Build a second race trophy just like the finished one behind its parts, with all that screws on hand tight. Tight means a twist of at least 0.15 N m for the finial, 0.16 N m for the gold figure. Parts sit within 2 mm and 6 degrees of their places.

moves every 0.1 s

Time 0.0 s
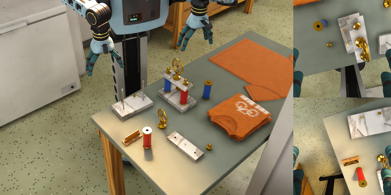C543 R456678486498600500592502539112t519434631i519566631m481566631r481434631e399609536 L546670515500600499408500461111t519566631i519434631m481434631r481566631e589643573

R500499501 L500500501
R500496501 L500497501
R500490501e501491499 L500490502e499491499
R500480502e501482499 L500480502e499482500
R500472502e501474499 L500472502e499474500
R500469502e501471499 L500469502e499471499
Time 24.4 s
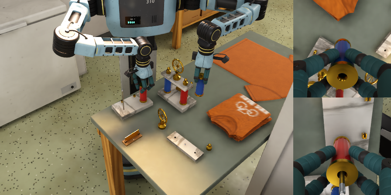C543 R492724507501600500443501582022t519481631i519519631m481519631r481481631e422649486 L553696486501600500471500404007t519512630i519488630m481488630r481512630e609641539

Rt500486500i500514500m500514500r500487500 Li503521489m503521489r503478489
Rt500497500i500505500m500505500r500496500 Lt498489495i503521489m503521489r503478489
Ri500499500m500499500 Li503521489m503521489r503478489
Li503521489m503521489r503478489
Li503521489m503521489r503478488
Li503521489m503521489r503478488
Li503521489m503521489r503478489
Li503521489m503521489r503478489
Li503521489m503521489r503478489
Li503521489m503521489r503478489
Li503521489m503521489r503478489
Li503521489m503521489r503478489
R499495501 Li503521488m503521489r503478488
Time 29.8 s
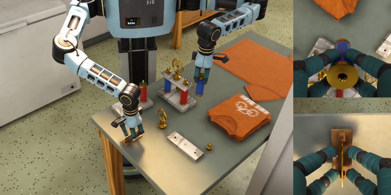C543 R481742452501600498436502577012t519486631i519514631m481513631r481487631e419658487 L553696486501600500471500404007t519512630i519489630m481488630r481512630e609640540

Rr500505500 Li503521489m503521489r503478488
Rt500505500r500505500 Li503520489m503521489r503478488
Rt500505500i500496500m500496500r500505500 Li503520489m503521489r503478488
Rt500505500i500496500m500496500r500505500 Li503520489m503521489r503478488
Rt500504500i500496500m500496500 Li503520489m503521489r503478488
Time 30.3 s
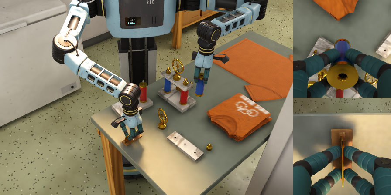C543 R481742452501600498436502577000t519493631i519509631m481509631r481493632e419658487 L553696486501600500471500404007t519512630i519489630m481488630r481512630e609640540

Rt500503498i500495498m500495498r500506497 Li503520489m503521489r503478488
Rt500510494i500485492m500484491r500516491 Li503520489m503521489r503478488
Rt500516490i500476485m500475484r500525484 Li503520489m503521489r503478488
Rt500517490i500474483m500473483r500527482 Li503520489m503521489r503478488
Rt500516491i500475484m500474484r500526483 Li503520489m503521489r503478488
Li503520489m503521489r503478488
R500499501 Li503520489m503521489r503478488
R500497501 Li503520489m503521489r503478488
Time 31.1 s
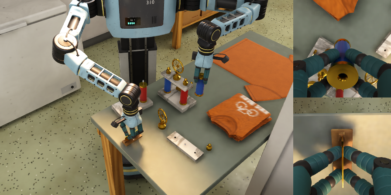C543 R481742452501600498436502577000t519495630i519507630m481507630r481495631e419658487 L553696486501600500471500404007t519512630i519489630m481488630r481512630e609640540

R500493501 Li503520489m503521489r503478488
R499487500 Li503520489m503521489r503478488
R499479500 Li503520489m503521489r503478488
R498465502 Li503520489m503521489r503478488
R498452506 Li503520489m503521489r503477488
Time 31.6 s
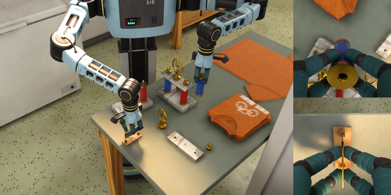C543 R481734452502600498436503577000t519495630i519507630m481507630r481495631e417656487 L553696486501600500471500404007t519512630i519489630m481488630r481512630e609640540

R497444514501501500500 Li503520489m503521489r503477488
R497442523 L499499501i503520489m503521489r503477488
R496445532501502501500 Li503520489m503521489r503477488
R495448538 Li503520489m503521489r503477488
R495453544501502501500 Li503520489m503521489r503477488
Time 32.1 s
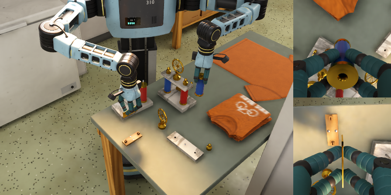C543 R480712462501600497438503578000t519495630i519507630m481507630r481495631e410645488 L553696486501600500471500404007t519512630i519489630m481488630r481512630e609640540

R495458549501502500500e482478507 Li503520489m503521489r503477488
R493468555501502500500 Li503520490m503521490r503477488
R492477560501503500500 Li503520490m503521490r503477488
R492486564 Li503520489m503521489r503477488
R493492565502503501500 Li503520489m503521489r503477488
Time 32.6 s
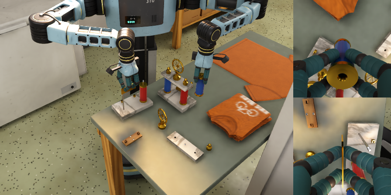C543 R477701484502600497441504580000t519495630i519507630m481507630r481495631e402639491 L553696486501600500471500404007t519512630i519489630m481488630r481512630e609639539

R492497565 Li503520489m503521489r503477488
R492502564502503501500e497498502 Li503520489m503521489r503477488
R492515556 Li503520489m503521489r503477488
R494531545 Li503520489m503521489r503477488
R497547529 Li503520489m503521489r503477488
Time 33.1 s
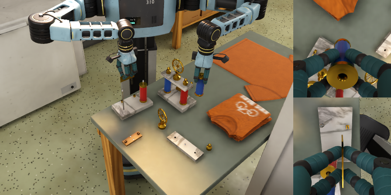C543 R475706506501600498443502582000t519495630i519507630m481507630r481495631e401639492 L553696486501600500471500404007t519512630i519488630m481488630r481512630e609640539

R499557517 Li503520490m503521489r503477488
R500558508 Li503520490m503521489r503477488
R499554504t500515492i500475484m500474483 Li503520490m503521489r503477488
R499543502e506519499 Li503520489m503521489r503477488
R498532501 Li503520489m503521489r503477488
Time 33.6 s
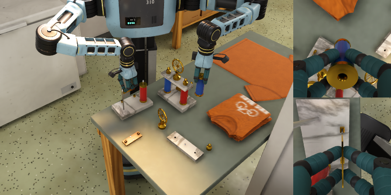C543 R475727509500600499443501582000t519495630i519507630m481507630r481495631e404651490 L553696486501600500471500404007t519512630i519488630m481488630r481512630e609640539

R499519500 Li504520490m503521489r503477488
Li504520490m504521489r503477488
Li504520490m504521489r503477488
Li504520490m504521489r503477488
Li504520490m504521489r503477488
Li504520490m504521489r503477488
R499501502 Li504520490m504521489r503477488
R499505502 Li504520490m504521489r503477488
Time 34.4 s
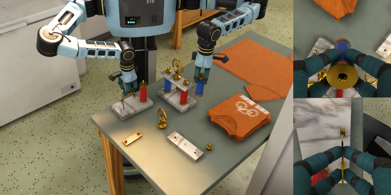C543 R475731509501600499443501582000t519495630i519507630m481507630r481495631e405652490 L553696486501600500471500404007t519512630i519488630m481488630r481512630e609640539

R498509502 Li504520490m504521489r503477488
R498510502 Li504520490m504521489r503477488
R498508502 Li504520490m504521489r504477488
Li504520490m504521489r504477488
R500502501 Li504520490m504521489r504477488
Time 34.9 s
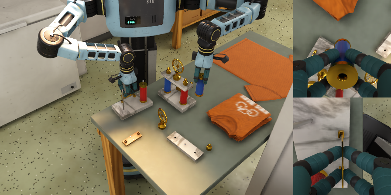C543 R474734509501600499443501582000t519495630i519507630m481507630r481495631e405654491 L553696486501600500471500404007t519512630i519488630m481488630r481512630e609640539

Li504520490m504521489r504477488
Li504520490m504521489r504477488
Li504520490m504521489r504477488
Li504520490m504521489r504477488
R499500500 Li504520490m504521489r504477488
R499500499 Li504520490m504521489r504477488
Li504520490m504521489r504477488
Rt500514493 Li504520490m504521489r504477488
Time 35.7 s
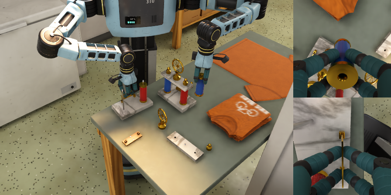C543 R474734509501600499443501582000t519495630i519507630m481507630r481495631e405654491 L553696486501600500471500404007t519512630i519488630m481488630r481512630e609640539

Li504520490m504521489r504477488
Li504520490m504521489r504477488
Li504520490m504521489r504477488
Li504520490m504521489r504477488
R500500501 Li504520490m504521489r504477488
R500500501500501500500 Li504520490m504521489r504477488
Li504520490m504521489r504477488
R500500502 Li504520490m504521489r504477488
Li504520490m504521489r504477488
Li504520490m504521489r504477488
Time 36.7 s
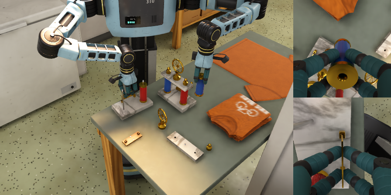C543 R475734509501600499444501583000t519495630i519506630m481507630r481495631e405654491 L553696486501600500471500404007t519512630i519488630m481488630r481512630e609640539

Li504520490m504521489r504477488
Li504520490m504521489r504477488
Li504520490m504521489r504477488
R499501500 Li504520490m504521489r504477488
Li504520490m504521489r504477488
R499502500 Li504520490m504521489r504477488
R500502500 Li504520490m504521489r504477488
R500503501 Li504520490m504521489r504477488
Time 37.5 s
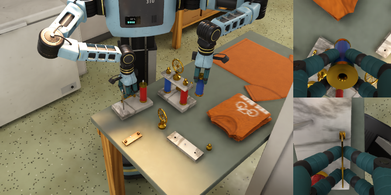C543 R475735508501600499444501583000t519495630i519506630m481507630r481495631e405655491 L553696486501600500471500404007t519512630i519488630m481488630r481512630e609640539

R500503501 Li504520490m504521489r504477488
Li504520490m504521489r504477488
Li504520490m504521489r504477488
Li504520490m504521489r504477488
Li504520490m504521489r504477488
Li504520490m504521489r504477488
Li504520490m504521489r504477488
R499501501 Li504520490m504521489r504477488
R499502501 Li504520490m504521489r504477488
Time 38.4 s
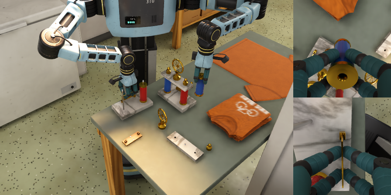C543 R475736509501600499444501583000t519495630i519506630m481507630r481495630e406655491 L553696486501600500471500404007t519512630i519488630m481488630r481512630e609640539

R499503501 Li504520490m504521489r504477488
R500504501 Li504520490m504521489r504477488
R500504501 Li504520490m504521489r504477488
R500504501 Li504520490m504521489r504477488
R499504501 Li504520490m504521489r504477488
